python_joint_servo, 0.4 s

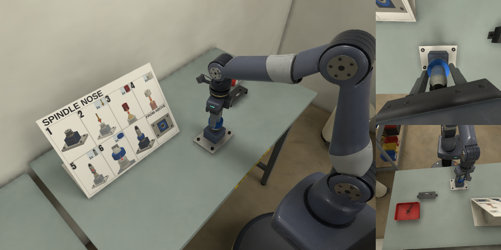R joints -13 30 81 0 68 -11, 509 100 115, 0 0 -100, 39 -92 0, 54. Torso joints 455. Base. Camera 66 617 800, 52 -44 -73, -65 -76 0
arm.servo_j([-0.219, 0.526, 1.419, -0.001, 1.194, -0.184])
arm.gripper.move(0.054)
torso.move(0.455)
base.move(0.000, 0.000, 0.000)

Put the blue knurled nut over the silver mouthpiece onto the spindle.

arm.servo_j([-0.219, 0.527, 1.419, -0.002, 1.194, 0.719])
arm.gripper.move(0.041)
